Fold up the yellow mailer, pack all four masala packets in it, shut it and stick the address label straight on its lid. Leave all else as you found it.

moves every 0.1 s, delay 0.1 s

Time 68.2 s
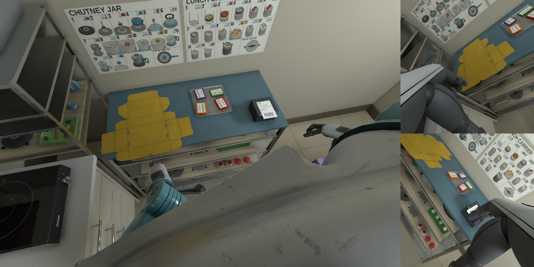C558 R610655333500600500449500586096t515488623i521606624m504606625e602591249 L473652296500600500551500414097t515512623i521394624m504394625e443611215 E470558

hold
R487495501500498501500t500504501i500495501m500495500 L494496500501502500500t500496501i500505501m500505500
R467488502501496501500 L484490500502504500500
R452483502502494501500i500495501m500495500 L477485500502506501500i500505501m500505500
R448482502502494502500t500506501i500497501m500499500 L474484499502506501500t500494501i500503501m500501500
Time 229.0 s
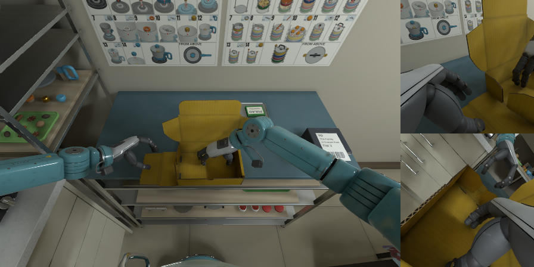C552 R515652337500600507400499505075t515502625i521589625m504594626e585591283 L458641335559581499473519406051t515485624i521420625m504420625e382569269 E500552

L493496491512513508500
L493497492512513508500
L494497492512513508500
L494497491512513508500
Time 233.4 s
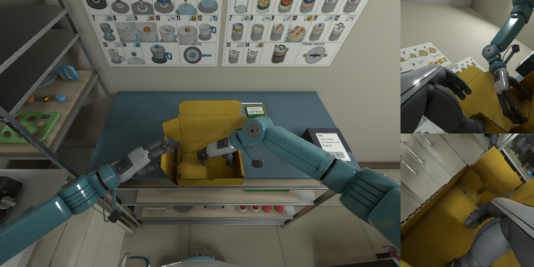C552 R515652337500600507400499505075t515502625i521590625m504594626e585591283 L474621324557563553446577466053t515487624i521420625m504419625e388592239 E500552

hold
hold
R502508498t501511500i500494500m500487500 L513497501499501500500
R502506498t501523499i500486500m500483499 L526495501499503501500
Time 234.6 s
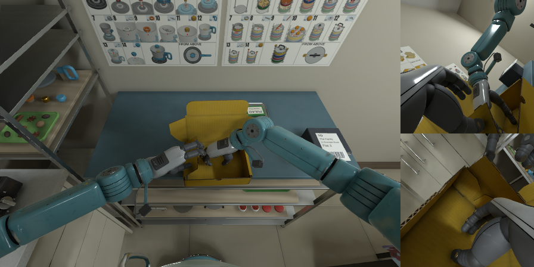C552 R516652336501600507400500505041t515518624i521570624m504578625e585591283 L497624324560567543438573473049t514483624i521420625m504419625e396594256 E500552

Rt500498501i501521501m499500500 L507516501t502504500
Ri501517501m500499500 Lt502506501
Rt500501500i500516501 Lt502508501
Ri500514500 Lt503509501
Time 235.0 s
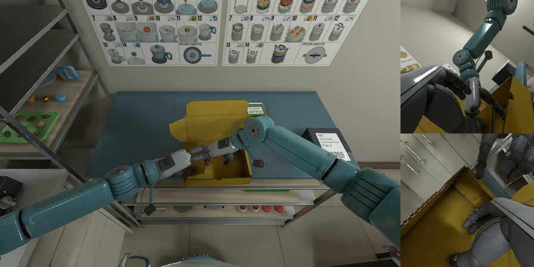C552 R516652337500600507400500505049t515514625i521580625m504578625e586591283 L500629324560569540435572474047t514481624i521420625m504419625e398595260 E500552

Rm500501500 Lt503510501
Ri501511500 Lt504511501
Ri501509500 Lt504512501
Ri501508500 Lt504513501
Rt501501500i501507500 Lt504513501
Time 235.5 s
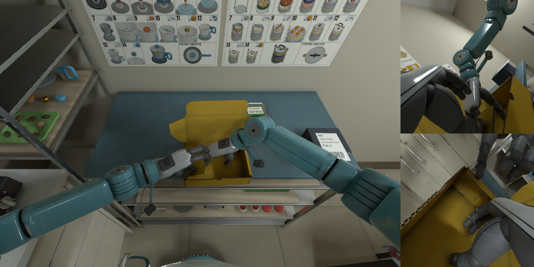C552 R516652336500600507400500505050t515515624i521583625m504577625e586591283 L500629324560569540435572474048t514482624i521420625m504419625e398595260 E500552

Ri501506500m500502500 L497503501t505514501
Ri501505501 L485490503t505514501
L471477505500498498500
Rt500503500i500504501 L458478505501499498500
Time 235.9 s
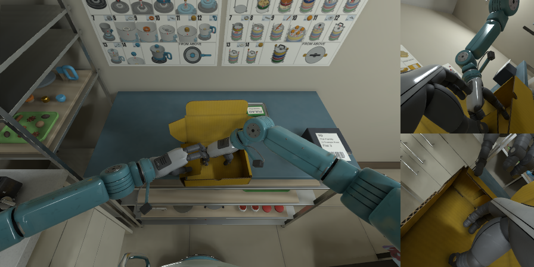C552 R515651336500600507400500505051t515514624i521583626m504579625e585591283 L496625324560569540435572473059t518493625i521420625m504419625e396593260 E500552

Rt500501500i500503500m500499500 L452490503502501497500t500501499
Ri500503500 L450499504502502497500t499498499
Rt500499500i500503500 L449505505502503497500t497492499e485490484
Ri500502500 L449509506502505497500t497492500e490492490
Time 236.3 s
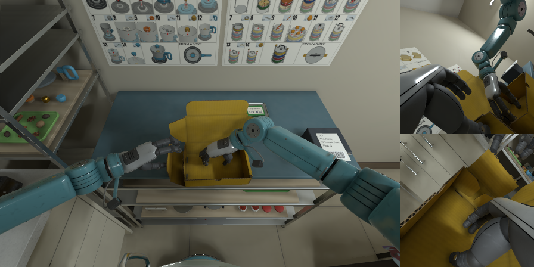C552 R515651336500600507400499505049t515516624i521581626m504578625e585591283 L476622325563566541438574476061t518495624i521420625m504419625e385585254 E500552

Ri501501500 L452515507502506498500
Rt500499500 L462525512502505501500t499496500
Ri501500500 L475532516502504503500
Rt499500500 L489523511501503503500
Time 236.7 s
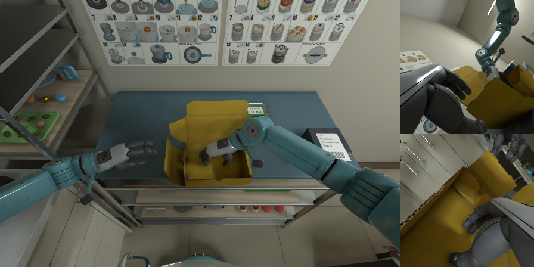C552 R515651336500600507400500505050t515515624i521581625m504578625e585591283 L458630329567564538437576483053t516487624i521420625m504419625e383583252 E500552

L497509505
Ri500499500
hold
R502505499i500498500 L501501500t500497500i500503500m500503500
R502498499 L506504500t500495500i500505500m500505500
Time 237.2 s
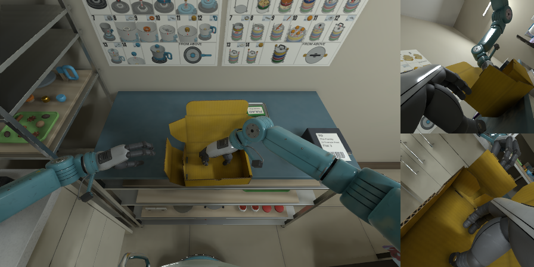C552 R515651336500600507400500505050t515515624i521581625m504578625e585591283 L456634331566565538435575485053t516487624i521420625m504419625e386585255 E500552

R505491499i501497501e508494503 L511507499
R517491500500499499500 L514509498t499496500i500505500m500505500
R529498500500498499500i500499500 L515509497500501500500t499496500i500505500m500505500
R523506500 L515509498
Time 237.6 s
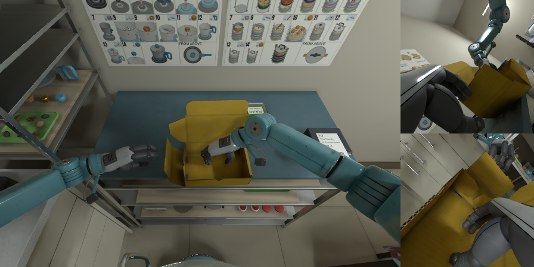C552 R518649336501600507400501504048t515515624i522578626m504578625e589589283 L460636330566565538435575485043t515482624i521425625m504424625e388587255 E500552

R509510500500499500500 L516508498t500496500m500501500
R500511500 L521505499499502501500t501485497i500509498m500505499
R500510500 L527502500499503502500t500498500i500501500m500501500
R502510500 L530499502500504503500t500502500i500498500m500499500
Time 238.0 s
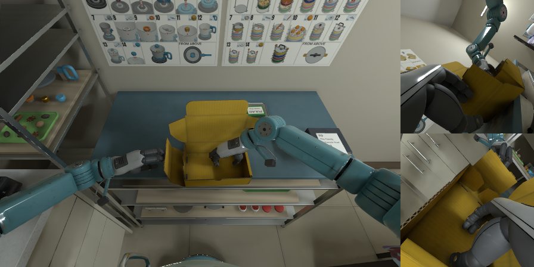C552 R524651336501600507400501502047t515515624i521576625m504578625e591589282 L468639329566566536435574486032t515476624i521430625m504429625e392590257 E500552

Ri500504501 L531500503499504504500i500495501
Rt501500500i499505501 L529499503499504506500t500504501i500496501
L528498502499504508500i500497501
Ri499506501 L528497501498503510500
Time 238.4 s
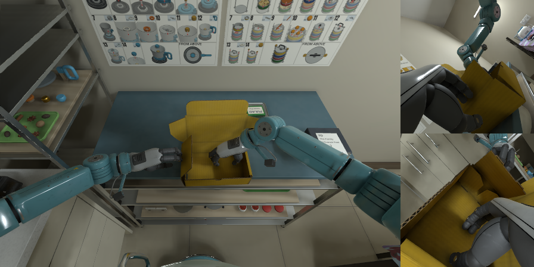C552 R524651336500600507400500502047t515515624i521575625m504578625e591589282 L480639330564570532429570489035t515477624i521429625m504428625e396591264 E500552

L526497501498503512500
Ri499507501 L517499502498502514500
L508501502498501514500i501500500
Ri499508501 L504502502498500514500
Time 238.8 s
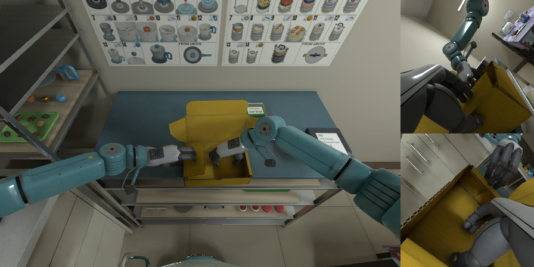C552 R524651336500600507400500502046t515516624i521576625m504578625e591589282 L490638330553580527418557491037t515479625i521427626m504428625e396584274 E500552

L504502501498500514500
Ri500509501 L504502501498500514500
L504503501498500514500i500501500
Ri500509501 L504504501498500515500
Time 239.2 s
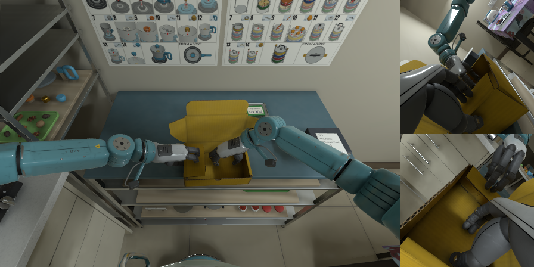C552 R524651336500600507400500502046t515516624i521576625m504578625e591589282 L491639330535590525409539489038t515479625i521427626m504428625e398569288 E500552

Rt501499501i499510501 L503504501498500514500t501498499
L500503502499500509500
Rt501498501i499510501 Li500501500
Ri499510501 Lt500498500
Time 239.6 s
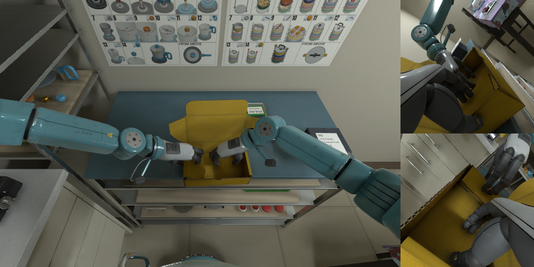C552 R524651336500600507400500502046t515517625i521577625m504578625e591589282 L491639331519595524403522488037t515479624i522427626m504428625e407552300 E500552

Rt501497500
Rt501497500i500510501 L501503501499501501500
L502505501499501504500i499503500
Rt501497500 L502508501499500508500
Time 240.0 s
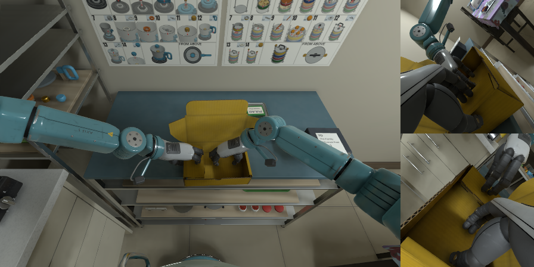C552 R524651336500600507400500502047t515516625i521578626m504578625e591589282 L491640331519595524403522489036t515478624i521427626m504428625e408552300 E500552

L502510501499500510500i500503499
L501510502499500510500
Ri500510500
hold
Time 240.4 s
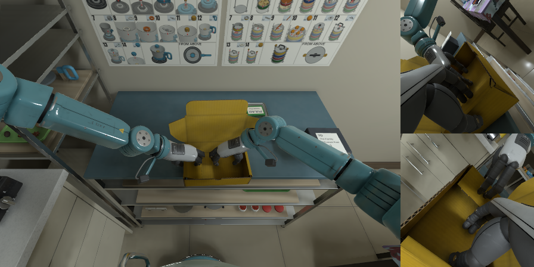C552 R524651337500600507400500502049t516515625i521578626m504578625e591589282 L491642331507597523401510489035t515478624i521430625m504428625e418544306 E500552

Li500499501
Rt500499499
L500503500t500498500i500499500m500502500
L495507500t500495500i500499500m500505500
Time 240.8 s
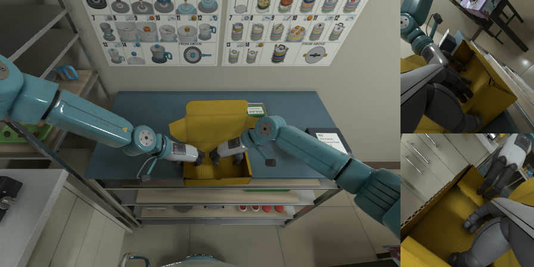C552 R524651337500600507400500502049t516514624i521579625m504578625e591589282 L491643331505597522401508488035t515477624i521429625m504428625e420543306 E500552

R500510499t499500500 L491511500t500501500
Rt499501501 L492511500t500495499i500503500m500502500
L496510500t500495499i500504499m500501499
Ri500509501 L498510500i500505499m500502499
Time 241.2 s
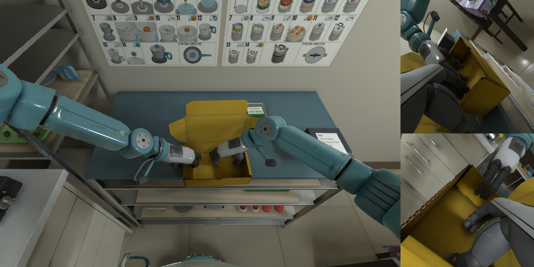C552 R524651337500600507400499502049t515514624i521579625m504578625e591589282 L488646331505597523401508488030t515474624i521429625m504430625e418546305 E500552

Rt500501500 L499509500t500496499
Ri500508501 L499506500t500496499i500504500m500502500
Rt499502500 L499504500t500496499i500504500m500503500
Lt500496499i500505499
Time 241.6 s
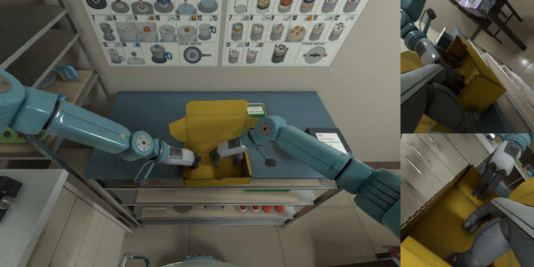C552 R524651336500600507400500502049t515514624i521579626m504578625e591589282 L488648331505597523401508489023t515469623i521432625m504431625e417549305 E500552

Lt501495499i500506499m501504499
Lt501495499i500506499
Lt501494499i500507499m500504499
Lt500493498i499508498m500505499
Lt501492498i499509498
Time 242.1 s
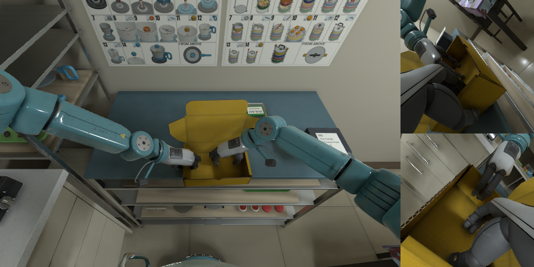C552 R524651337500600507400500502049t515515625i521579626m504578625e591589282 L488648331505597523401508489019t516466623i521433625m504432625e417549305 E500552

Ri500508500 Lt501490497i499509498m500506499
Rt499502499 Lt501489497i500510498
Rt499503499 Lt501488496i500510497
Ri500507500 Lt501487496i500511497
Li500512497m501507498
Lt502485495
Rt500500501 Li499513496
Ri501507501 Lt502484494
